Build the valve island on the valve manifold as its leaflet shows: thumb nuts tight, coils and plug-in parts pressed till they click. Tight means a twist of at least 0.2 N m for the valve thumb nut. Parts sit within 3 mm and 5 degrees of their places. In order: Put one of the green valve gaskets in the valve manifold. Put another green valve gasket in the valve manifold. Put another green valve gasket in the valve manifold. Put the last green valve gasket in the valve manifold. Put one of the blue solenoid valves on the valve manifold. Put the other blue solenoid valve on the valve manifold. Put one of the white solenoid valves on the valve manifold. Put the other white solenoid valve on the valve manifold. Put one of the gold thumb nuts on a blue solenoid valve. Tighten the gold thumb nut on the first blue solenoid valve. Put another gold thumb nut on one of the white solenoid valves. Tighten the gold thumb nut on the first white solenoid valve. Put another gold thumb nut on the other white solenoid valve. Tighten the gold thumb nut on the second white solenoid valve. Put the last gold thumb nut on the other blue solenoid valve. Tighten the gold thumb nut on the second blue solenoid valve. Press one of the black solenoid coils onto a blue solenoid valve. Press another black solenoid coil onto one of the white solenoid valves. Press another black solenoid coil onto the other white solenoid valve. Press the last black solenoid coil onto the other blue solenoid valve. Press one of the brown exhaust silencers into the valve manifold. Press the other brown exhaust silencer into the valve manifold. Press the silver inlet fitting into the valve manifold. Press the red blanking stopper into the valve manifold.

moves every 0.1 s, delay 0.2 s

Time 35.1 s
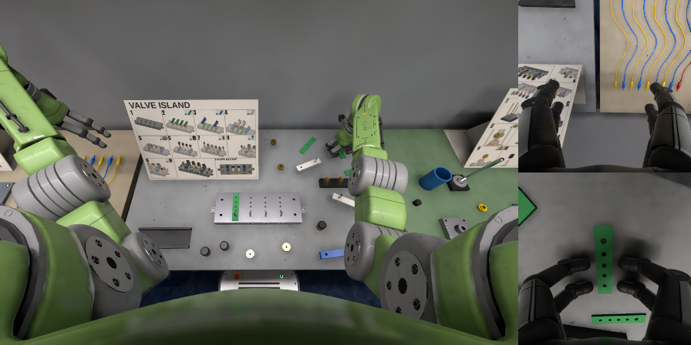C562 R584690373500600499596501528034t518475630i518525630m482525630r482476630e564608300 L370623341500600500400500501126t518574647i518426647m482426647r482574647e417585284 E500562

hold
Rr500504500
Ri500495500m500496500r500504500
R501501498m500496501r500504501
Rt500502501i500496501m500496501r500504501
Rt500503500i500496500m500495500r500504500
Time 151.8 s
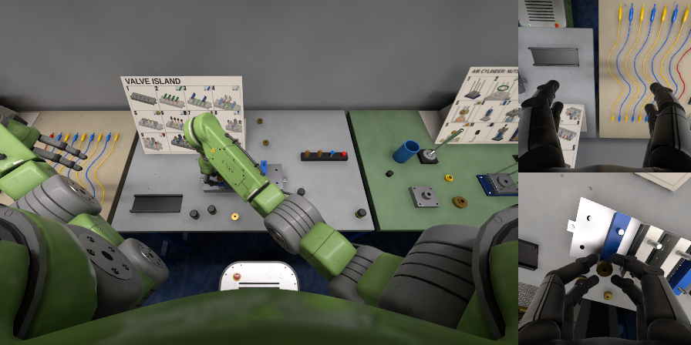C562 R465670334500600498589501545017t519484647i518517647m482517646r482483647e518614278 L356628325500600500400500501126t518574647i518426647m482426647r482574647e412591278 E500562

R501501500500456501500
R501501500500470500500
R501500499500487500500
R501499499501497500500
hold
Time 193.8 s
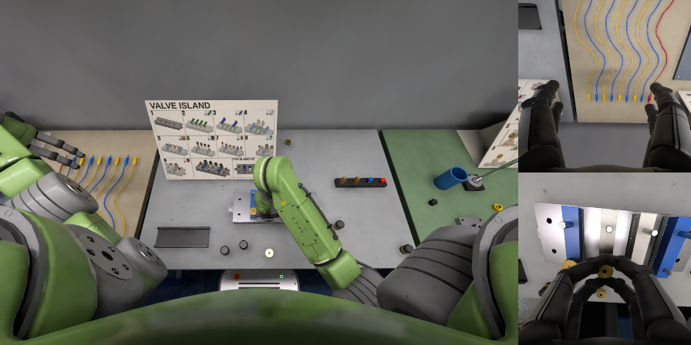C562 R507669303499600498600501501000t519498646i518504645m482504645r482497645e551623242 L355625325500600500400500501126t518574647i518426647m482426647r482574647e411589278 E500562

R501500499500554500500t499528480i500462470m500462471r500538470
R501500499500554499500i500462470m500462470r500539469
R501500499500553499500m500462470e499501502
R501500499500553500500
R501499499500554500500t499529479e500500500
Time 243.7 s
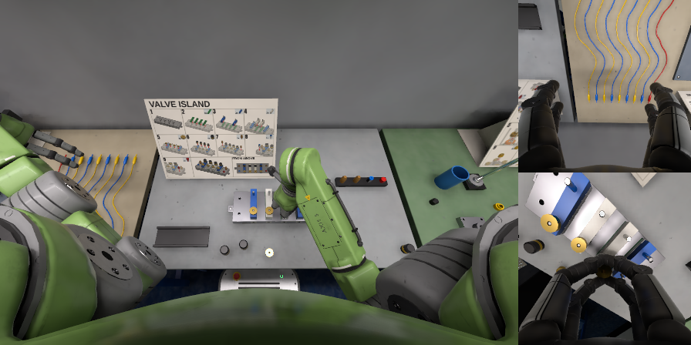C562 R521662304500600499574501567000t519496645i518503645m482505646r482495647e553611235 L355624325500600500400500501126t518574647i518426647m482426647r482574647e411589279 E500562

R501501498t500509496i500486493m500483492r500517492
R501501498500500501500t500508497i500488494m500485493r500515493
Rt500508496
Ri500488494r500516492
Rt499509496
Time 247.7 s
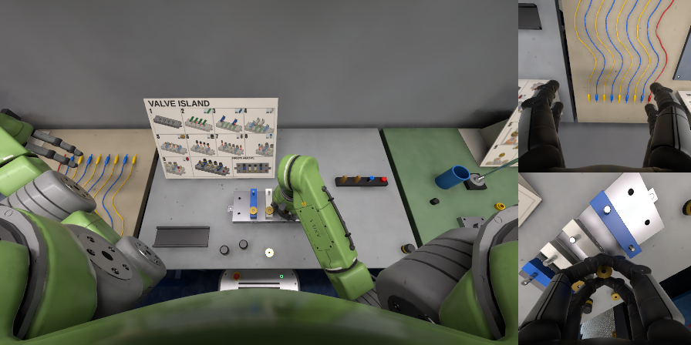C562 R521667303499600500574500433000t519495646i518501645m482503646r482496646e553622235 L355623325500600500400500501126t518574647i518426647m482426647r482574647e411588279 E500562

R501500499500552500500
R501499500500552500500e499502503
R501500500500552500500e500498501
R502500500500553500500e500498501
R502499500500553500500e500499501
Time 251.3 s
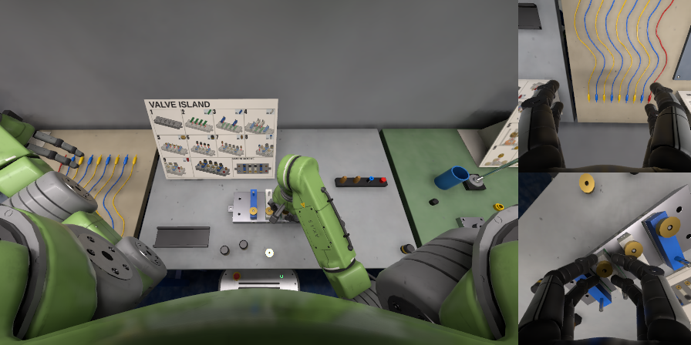C562 R521667303502600500412501548018t519483646i518517647m482517646r482484646e553624236 L355624325500600500400500501126t518574647i518426647m482426647r482574647e411589278 E500562

R501500499500445500500
R501500500500446500500
R501499499500446500500e500498500
R501499499500445500500
R501500499500445500500e500499500
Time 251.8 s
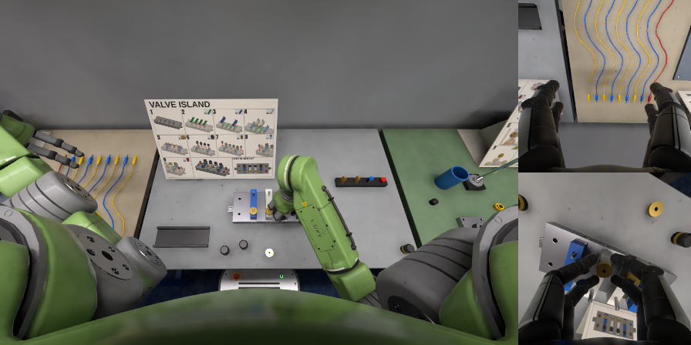C562 R521667303501600501414501449017t519483646i518517647m482517646r482483646e554619235 L355624325500600500400500501126t518574647i518426647m482426647r482574647e411589279 E500562

R501499499500446500500e500503500 Le500499500
R501499499500446501500e500504500 Le500498500
R501500499500445500500
R501500499500445500500
R501500499500445500500
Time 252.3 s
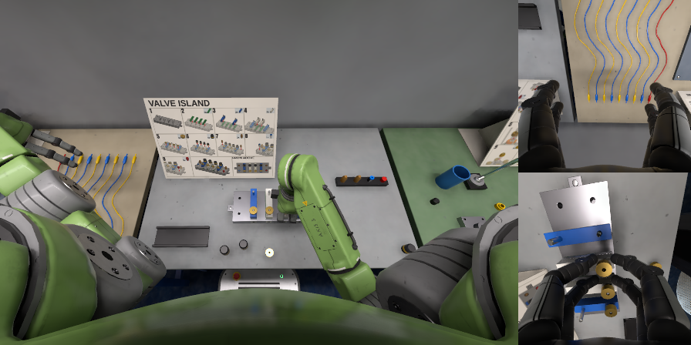C562 R521666303499600501500501400017t519483646i518517647m482517646r482483646e554618235 L355623325500600500400500501126t518574647i518426647m482426647r482574647e411587279 E500562

R501499499501445500500
R501499499501445500500
R501500499500445500500
R501500499500446500500
R501500499500446501500
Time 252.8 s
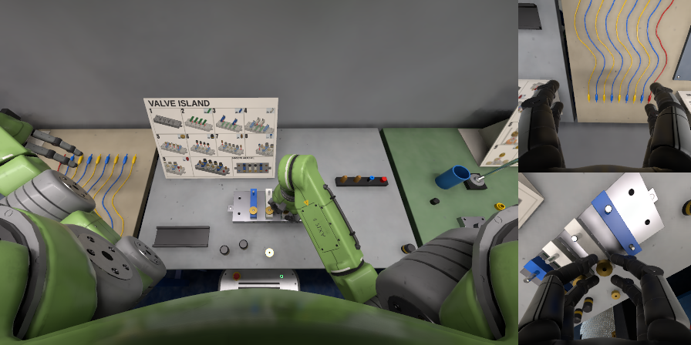C562 R521666303499600500586501450017t519483646i518516647m482517646r482483646e554613234 L355623325500600500400500501126t518574647i518426647m482426647r482574647e411587279 E500562

R501500499500445501500
R501501499500447500500
R501502499500453500500
R501502499500462500500
R502501499500478500500
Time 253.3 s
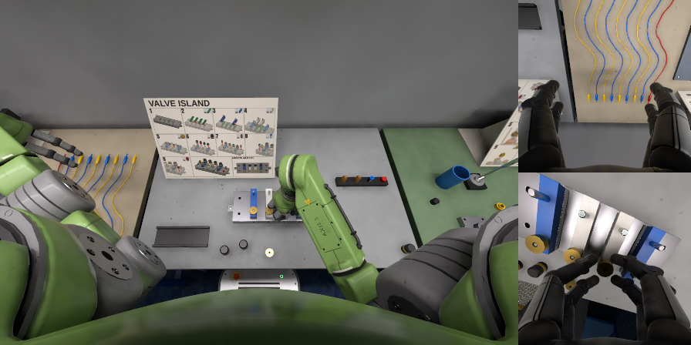C562 R520666303500600499588501548017t519483646i518516647m482517646r482483646e554611234 L355623325500600500400500501126t518574647i518426647m482426647r482574647e411587279 E500562

hold
hold
hold
Rt500504500i500494500m500496500r500505500
hold
Rt500504500i500494499m500496500r500505500
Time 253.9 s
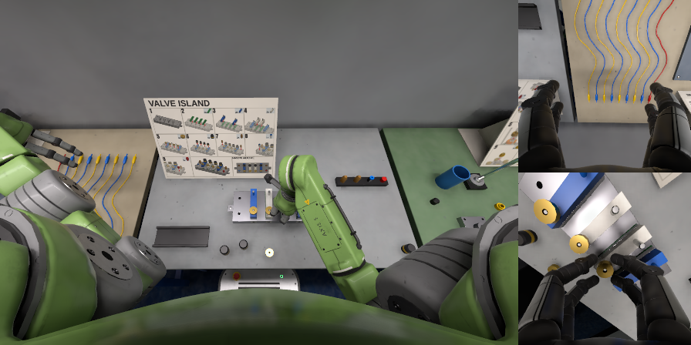C562 R521667303500600498565501576017t519483646i518516647m482517646r482483646e554611233 L355623325500600500400500501126t518574647i518426647m482426647r482574647e411587279 E500562

Rt500504500i500494499m500496500r500505500
Rt500504500i500495500m500496500r500505500
Rt500504500i500501500m500496500r500505500
Rt500504500i500501500m500496500r500505500
Rt500505500m500496500
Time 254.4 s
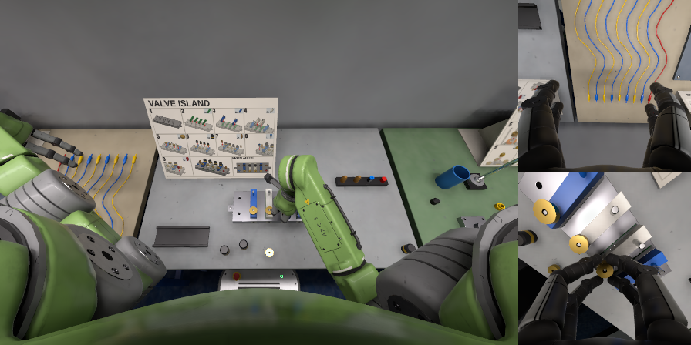C562 R521667303500600498565501576004t519490646i518509647m482511646r482491647e554611233 L355623325500600500400500501126t518574647i518426647m482426647r482574647e411587278 E500562

R501500499500501500500m500495500e500506500 Le500499500
R501500499500504500500t500505498i500491497m500492497r500509496
R501499499500512501500t500512493i500479490m500482490r500520489
R501499499500523501500t500514492i500476487m500478487r500524486
R500499499500535500500t499518490i500472484m500473484r500529483
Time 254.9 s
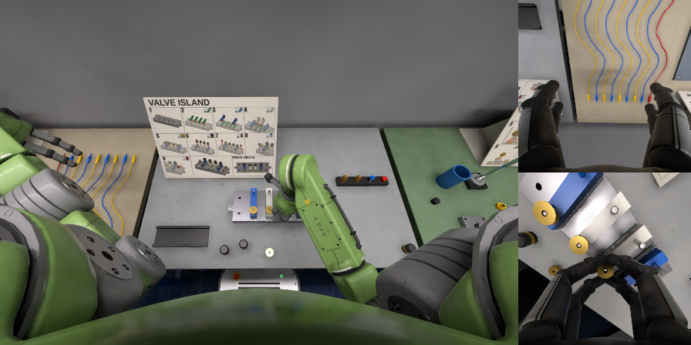C562 R521666303500600498567501574000t519495647i518510647m482507647r482494647e554612234 L355622325500600500400500501126t518574647i518426647m482426647r482574647e411586279 E500562

R500499499500545500500t499520488i500469481m500469480r500532479
R500499499500551500500t499523485i500466477m500466476r500535475
R501499499500553500500t500526483i500463473m500462472r500538471
R501499499500553500500t500528480i500460469m500459468r500541467
R501499498500553500500t500526482i500462471
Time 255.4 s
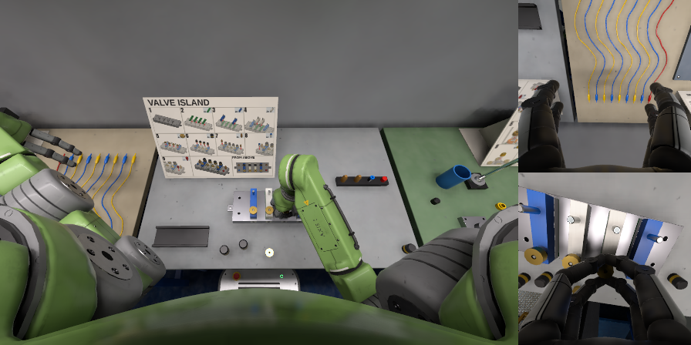C562 R520666303499600499599502514000t519496645i518506646m482506646r482497646e554616234 L355622325500600500400500501126t518574647i518426647m482426647r482574647e411586278 E500562

R501499498500553500500
R501499498500553500500
R501499498500553500500i500461470
R500499498500553500500
R500499499499553500500
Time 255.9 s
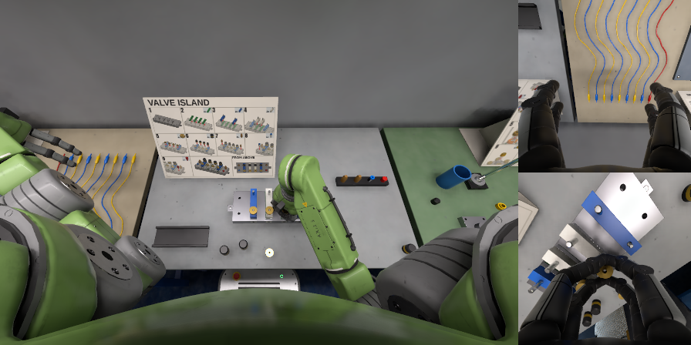C562 R521666302498600501564502423000t520499644i518504645m482506646r482497646e553622235 L355622325500600500400500501126t518574647i518426647m482426647r482574647e411586278 E500562

R501500499499553500500e498504503
R501500498500553500500i500461469e500500501
R500499498500553500500e500498500
R501499499500553501500
R501500499500553501500e500501501
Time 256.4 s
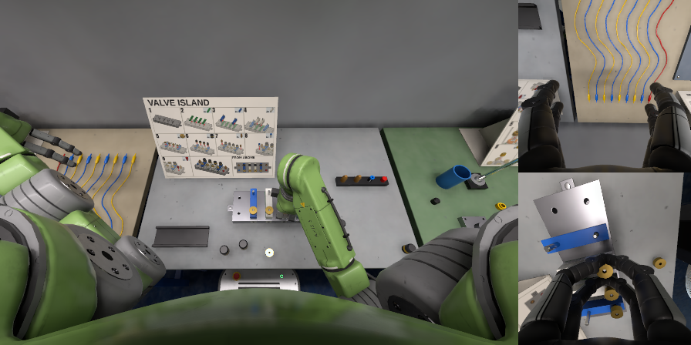C562 R520666302499600502470501405000t520498645i518506646m482506646r482497646e553626236 L355622325500600500400500501126t518574647i518426647m482426647r482574647e411586278 E500562

R501500499500554500500e500498500
R501499498500554500500e500498500
R501499498500553500500m500461470r500539468e500500500
R501499498500553501500e500500500
R501499498500553501500e500500500
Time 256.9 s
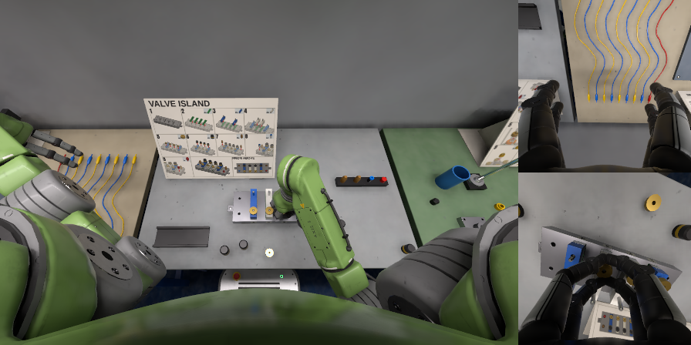C562 R520667302501600502403501476000t520498645i518507646m482504645r482498646e553627236 L355623325500600500400500501126t518574647i518426647m482426647r482574647e411587278 E500562

R501499498499553500500e499500501
R501500498499553500500e499500501
R501500498500553501500i500459468e500500499
R501499497500554501500e501500499
R501499497500554500500e500501500
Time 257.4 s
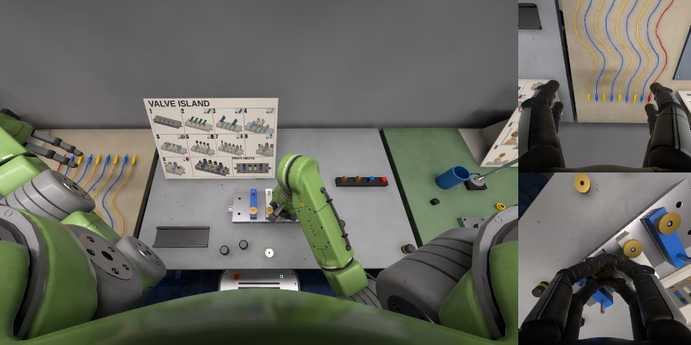C562 R520667303501600500427501569000t520498645i518507646m482504645r482499645e553627236 L355623325500600500400500501126t518574647i518426647m482426647r482574647e411587278 E500562

R500500498500550500500
R500500498500542500500m500460469
R500499498500530500500
R500499498500514501500
Rm500459468
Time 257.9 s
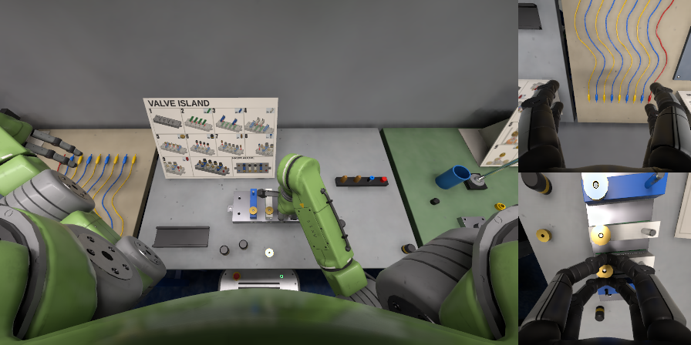C562 R520667303501600499512501599000t520498645i518507646m482506646r482498645e552629237 L355623325500600500400500501126t518574647i518426647m482426647r482574647e411587278 E500562

hold
hold
R500499498500498500500t498523484i500462472m500463472r500534473
R500498498499497499500t499509493i500479487m500480487r500517488
R500497499499492499500t499492500i500501498m500502498r500494499
R500497499500483500500t499486502i500510500m500510500r500485501
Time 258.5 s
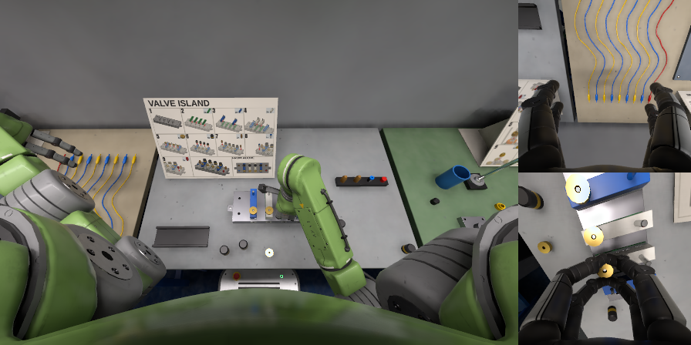C562 R520667303500600499524501597000t520498645i518507646m482506646r482499645e552629237 L355623325500600500400500501126t518574647i518426647m482426647r482574647e411587278 E500562

R501497498500467501500r500485503
R501499498500452501500m500510503r500486504
R501500500500446500500m500504501r500494502
R501500500500445500500m500501500r500498500
R501499499500445500500r500500499
